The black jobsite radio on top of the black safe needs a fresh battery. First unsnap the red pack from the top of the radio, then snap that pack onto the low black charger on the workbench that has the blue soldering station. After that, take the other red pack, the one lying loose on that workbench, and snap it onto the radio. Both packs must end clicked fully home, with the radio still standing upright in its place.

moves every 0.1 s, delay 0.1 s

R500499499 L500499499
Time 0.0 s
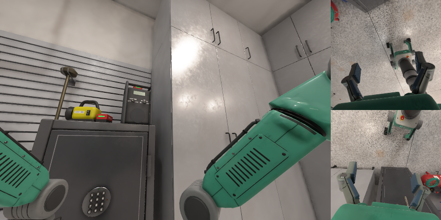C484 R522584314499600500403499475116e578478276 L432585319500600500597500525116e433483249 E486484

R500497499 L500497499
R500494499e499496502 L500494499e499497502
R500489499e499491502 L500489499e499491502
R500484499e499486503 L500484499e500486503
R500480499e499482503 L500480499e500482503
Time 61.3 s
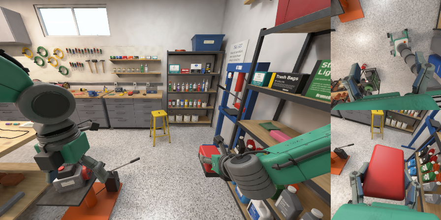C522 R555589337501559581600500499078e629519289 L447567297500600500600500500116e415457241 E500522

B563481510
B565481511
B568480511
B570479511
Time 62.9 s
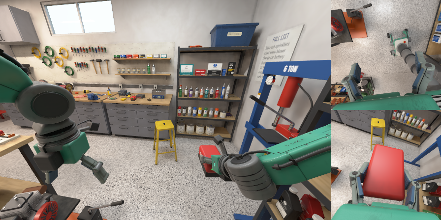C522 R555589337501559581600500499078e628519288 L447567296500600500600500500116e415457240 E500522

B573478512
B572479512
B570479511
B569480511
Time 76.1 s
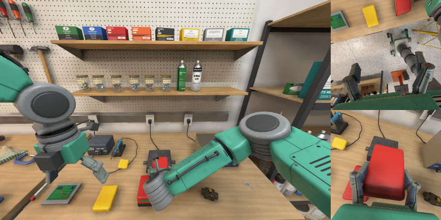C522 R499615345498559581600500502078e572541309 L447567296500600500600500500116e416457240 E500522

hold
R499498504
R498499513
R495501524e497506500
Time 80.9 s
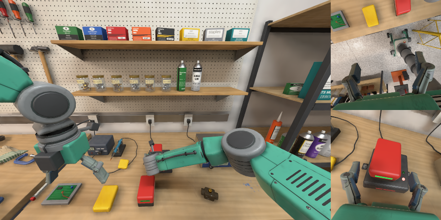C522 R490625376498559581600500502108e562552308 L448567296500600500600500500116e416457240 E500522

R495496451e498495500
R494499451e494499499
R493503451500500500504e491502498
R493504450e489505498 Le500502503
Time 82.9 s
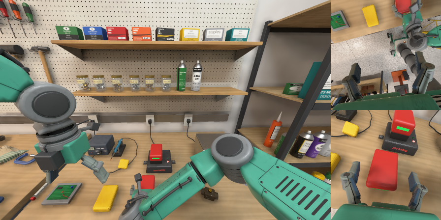C522 R482634336498559581600500502108e553557306 L448567297500600500600500500116e416457241 E500522

R501513505
R500508502
R500505500
R500502500
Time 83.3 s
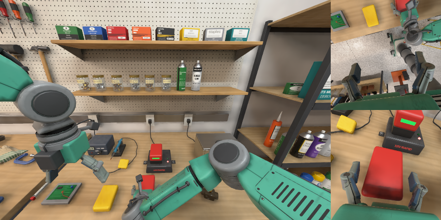C522 R481641339498559581600500502108e552561305 L448567297500600500600500500116e416457240 E500522

hold
hold
hold
R501500498
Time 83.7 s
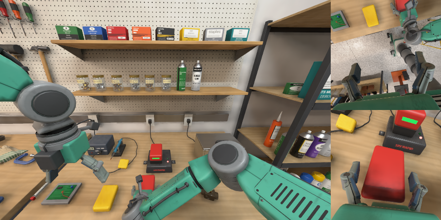C522 R481642340498559581600500502108e551562304 L448567297500600500600500500116e416457240 E500522

R502501498500500500460
R502501498500500499460
R501499499500500500460
hold
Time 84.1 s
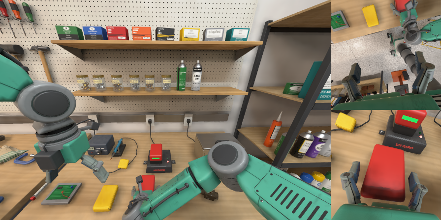C522 R481642339498559581600500502108e551562304 L448567297500600500600500500116e416457240 E500522

R501498499501500500460
R501499499500500500460
R501501499500500500490
R501501499501500500490
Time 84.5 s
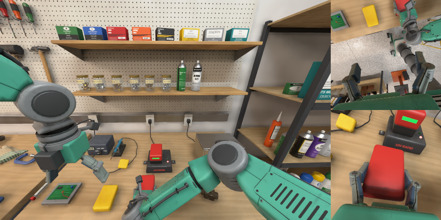C522 R481642340498559581600500502078e551562305 L448567297500600500600500500116e416457241 E500522

R501500499500500500490
R501496499
R501490499e503498501
R503480499e505492503
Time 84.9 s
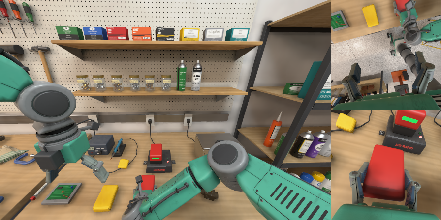C522 R481642339498559581600500502078e551561304 L447567297500600500600500500116e416457241 E500522

R507470499501500500500e510481506
R515464498e516475508
R523464498e521474508
R534468498e530474508
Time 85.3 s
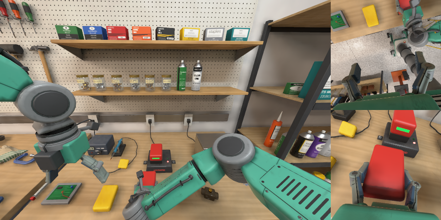C522 R484632339498559580600500503078e556555306 L448567296500600500600500500116e417457240 E500522

R542472498501501500500e536477507
R546471498e542476506
R546468499e543474503 Le500501504
R546467499e542473499
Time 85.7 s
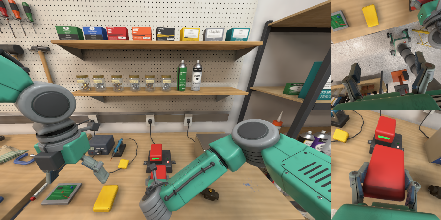C522 R499622338498559581600500502078e571545309 L448567296500600500600500500116e417457240 E500522

R546469498e543473497 Le499502503
R547469496500501500500e545474493
R547467496e545473489
R548470497501501500500e547476486
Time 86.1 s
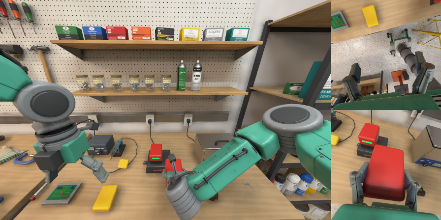C522 R517609338498559581600500502078e589534308 L447567297500600500600500500116e416457240 E500522

R548469499501501500500e549476482
R548470498e550477478
R548471496e549479473
R544472496501501500500e547483471
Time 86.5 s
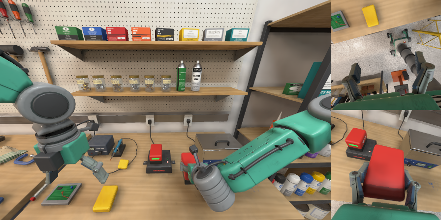C522 R537599337499559580600500501078e609524301 L447568296500600500600500500116e416457240 E500522

R539475497
R529481498
R518487498
R508493498
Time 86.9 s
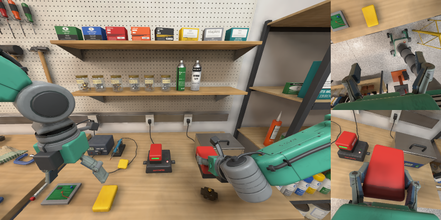C522 R552589337499559581600500501078e626517290 L447567297500600500600500500116e415457240 E500522

hold
hold
hold
hold
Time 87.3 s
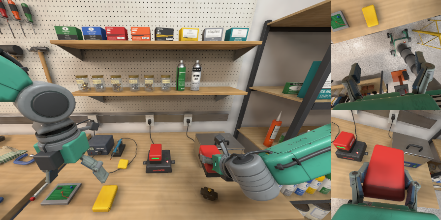C522 R555588336500559581600500500078e628516288 L447567297500600500600500500116e415457240 E500522

hold
R498497498
R497497498
hold
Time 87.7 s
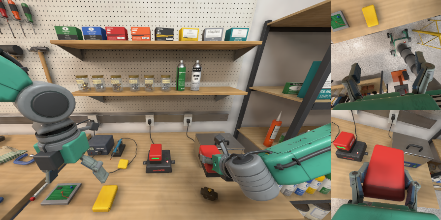C522 R555588336500559581600500500078e628516288 L447567297500600500600500500116e415457240 E500522

hold
hold
B498500499
B491500495
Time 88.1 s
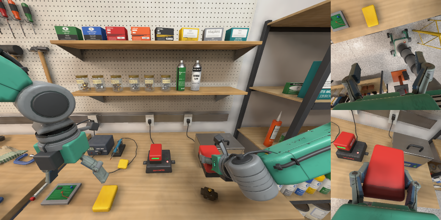C522 R554588336500559581600500500078e628516288 L447567297500600500600500500116e415457240 E500522

B479500489
B467500483
B456500477
B446501472
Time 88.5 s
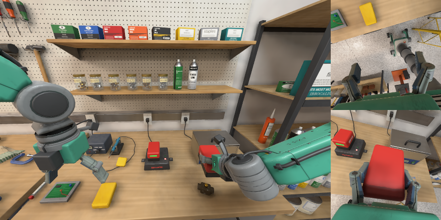C523 R554588336500559580600500500078e628516286 L447567296500600499600500500116e415457238 E500522

B438501468
B434501466
B432501465
B433502465
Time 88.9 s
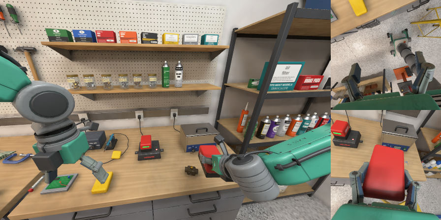C522 R554588336500559581600500500078e629516282 L447567296500600500600500500116e415457237 E500522

B435502466
B441501469
B449501473
B460501479
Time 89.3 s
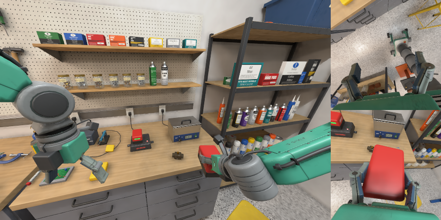C522 R554588337500559581600500500078e627516289 L447567297500600500600500500116e414457241 E500522

B470500485
B483500491
B494499495
B500496493
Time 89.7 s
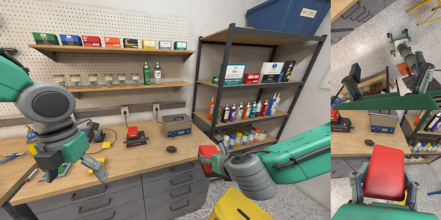C522 R554588337500559581600500500078e628516290 L447567297500600500600500500116e415458242 E500522

B501492485
B500487475
B500483466
B499478458
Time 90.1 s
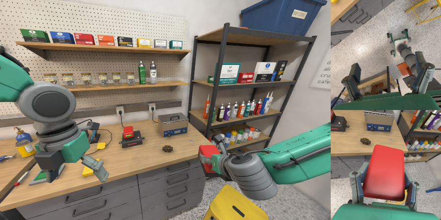C522 R555588337500559581600499500078e630516287 L447567297500600500600500500116e417457240 E500522

B498475450
B497471442
B497468435
B497465429
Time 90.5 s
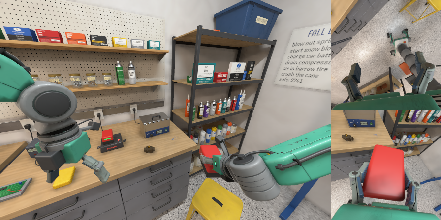C522 R555588336500559581600500500078e630516287 L448567296500600500600500500116e417457240 E500522

B496463425
B496461421
B495459417
B495458415
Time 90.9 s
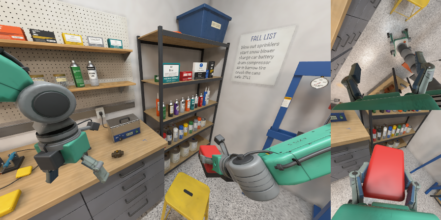C522 R555588336500559581600500500078e629516287 L448567296500600500600500500116e416457240 E500522

B495457414
B495457414
B495458414
B495459416
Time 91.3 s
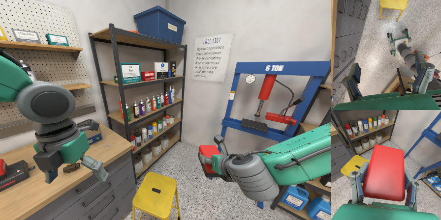C522 R554588336500559581600500500078e628516287 L447567296500600500600500500116e415457240 E500522

B496460419
B496462423
B496464428
B497467433
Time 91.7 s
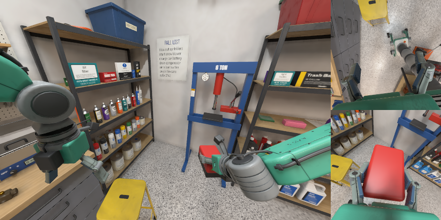C522 R554588336499559581600500501078e627516288 L447567296500600500600500500116e415457240 E500522

B497470440
B498474447
B498478455
B499482463
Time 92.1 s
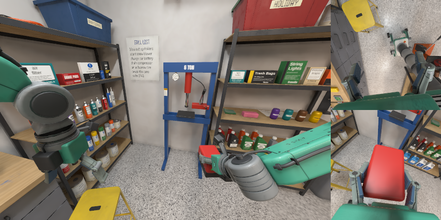C522 R553588336499559581600500501078e629516286 L446567296500600500600500500116e415457241 E500522

B499486471
B500490481
B500495490
B501498496
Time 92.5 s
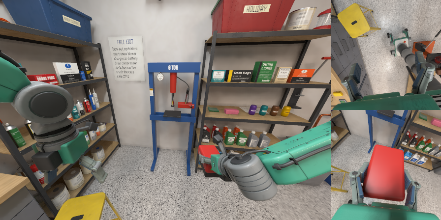C522 R553588336499559581600500501078e626516289 L446567297500600500600500500116e413457240 E500522

B504500496
B509500494
B513500490
B518500486
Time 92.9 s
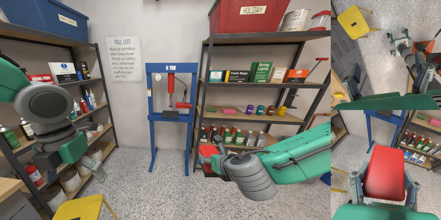C522 R553588337500559581600500500078e627516289 L446567297500600500600500500116e414458241 E500522

B523500482
B527500478
B531499475
B536499471
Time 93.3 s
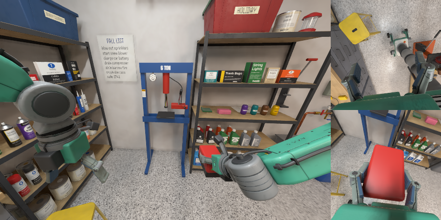C522 R554588337500559581600500500078e629516289 L447567297500600500600500500116e416457243 E500522

B540499468
B543499465
B547499462
B551499459
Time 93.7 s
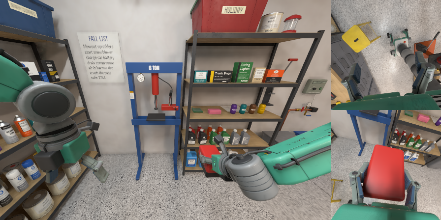C522 R554588337500559581600500500078e628516288 L447567297500600500600500500116e415457241 E500522

B554498456
B558498453
B561498451
B564498448
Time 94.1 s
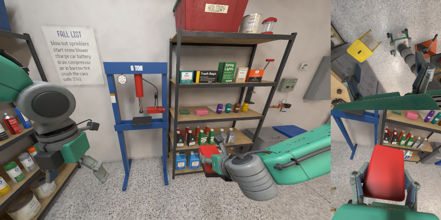C522 R554588337500559581600500500078e629516288 L447567297500600500600500500116e416457241 E500522

B566497446
B569497444
B570496443
B573496441
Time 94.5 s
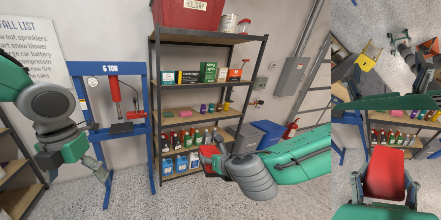C522 R554588336500559581600500500078e629516288 L447567297500600500600500500116e416457241 E500522

B574496440
B576497439
B577496437
B578496436
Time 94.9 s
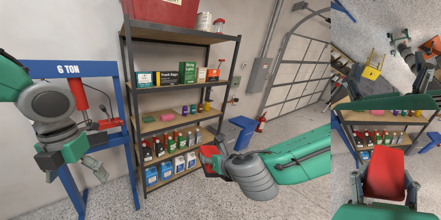C522 R555588336500559581600500500078e629516288 L447567297500600500600500500116e416457240 E500522

B579496436
B580496436
B580496436
B579495436
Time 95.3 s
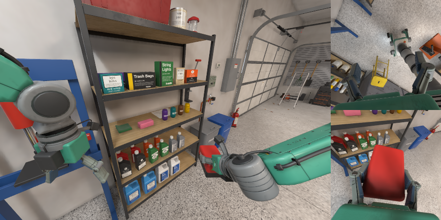C522 R555588336500559581600500500078e629516288 L448567297500600500600500500116e416457240 E500522

B579496435
B578496436
B578496437
B576496439
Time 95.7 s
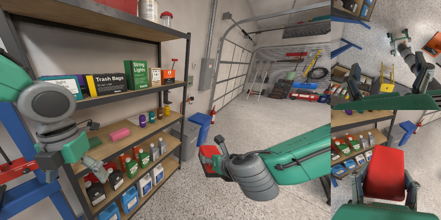C522 R555588336500559581600500500078e629516288 L448567296500600500600500500116e416457240 E500522

B574496440
B573497440
B571497442
B569497444
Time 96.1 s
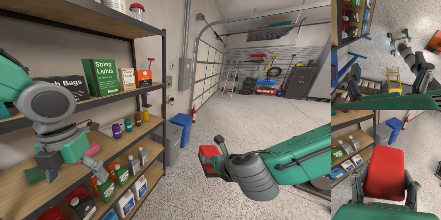C522 R555588336500559581600500500078e631516288 L447567296500600500600500500116e417457246 E500522

B567497446
B564497448
B561497450
B557497453
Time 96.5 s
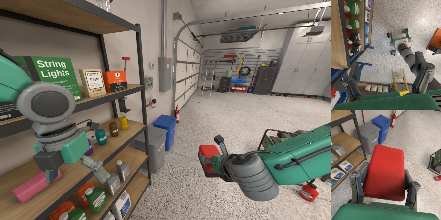C522 R554588336500559581600500500078e629516287 L447567296500600500600500500116e416457240 E500522

B554498456
B551499459
B548499462
B544499464
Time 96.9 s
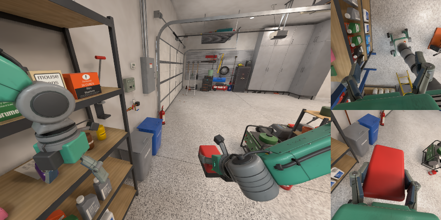C522 R554588336500559581600500500078e628516288 L447567296500600500600500500116e415457240 E500522

B540499467
B536499471
B532499474
B527500478
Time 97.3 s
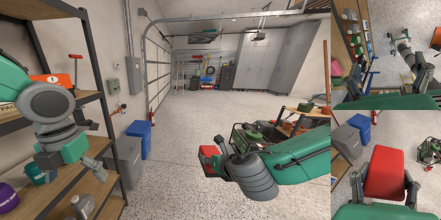C522 R554588336500559581600500500078e628516287 L447567296500600500600500500116e415457240 E500522

B523500481
B519500485
B514500489
B509500492
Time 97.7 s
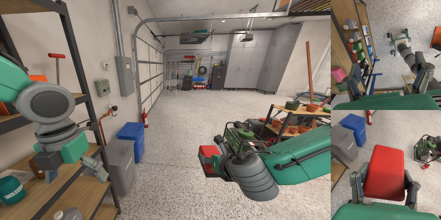C522 R554588336500559581600500500078e628516288 L447567296500600500600500500116e415457241 E500522

B505500496
hold
B503500500
B507500500
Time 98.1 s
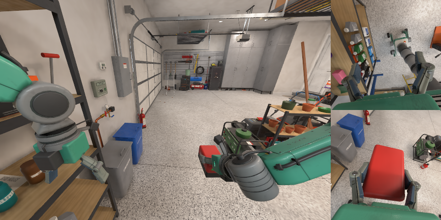C522 R554588336500559581600500500078e628516288 L447567296500600500600500500116e415457240 E500522

B512500499
B515500499
B519500499
B523500499
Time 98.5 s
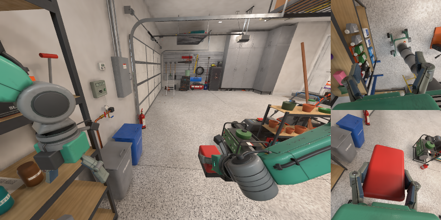C522 R554588337500559581600500500078e628516288 L447567297500600500600500500116e415457241 E500522

B527501498
B531501498
B534501498
B538500498
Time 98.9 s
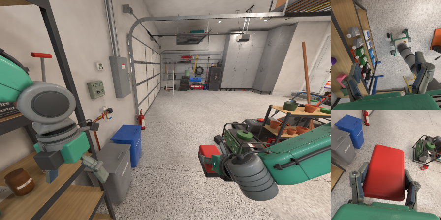C522 R554588337500559581600500500078e628516290 L447567297500600500600500500116e415457243 E500522

B541500497
B544500497
B547501497
B551501497
